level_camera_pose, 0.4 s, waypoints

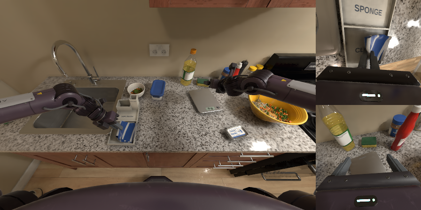R 344 408 510, 12 57 81, 99 0 -14, 100. L -210 521 270, 41 91 0, 91 -41 0, 8. Base. Head 0 50. Camera 574, 0 77 64, 100 0 0
R586602377512557581599500486100 L448630318541591500591459500008 B500500500 E500500

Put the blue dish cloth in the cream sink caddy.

L444635318548588500588452501008
